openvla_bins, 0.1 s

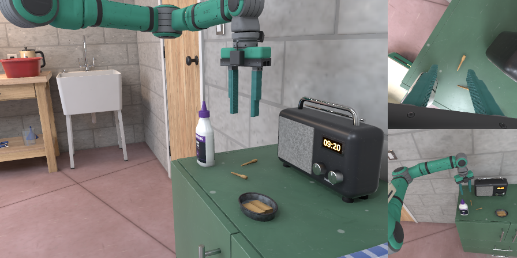R 136 -50 881, 2 97 24, 72 15 -68, 56. Camera 1129, -3 -96 -26

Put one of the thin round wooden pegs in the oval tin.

128 146 123 131 139 132 113
